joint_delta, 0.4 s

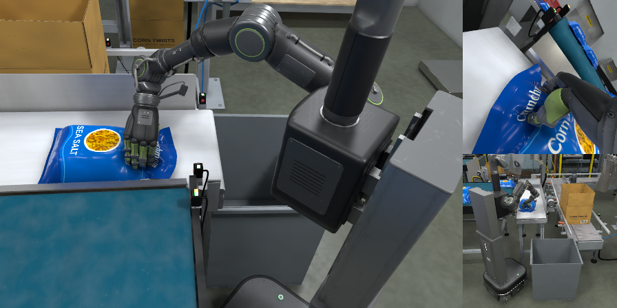R joints 122 -17 7 69 -136 70 42, 459 76 861, 7 10 -99, -66 75 3, 44, tips 13 14 114, 23 72 114, 6 77 114, -10 89 112, -27 86 96. Torso joints 736. Camera -96 546 1570, 39 -61 -69, -79 -61 8

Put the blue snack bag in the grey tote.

R483500496489498502503456t506535490i500478495m499481497r499499500l499501500
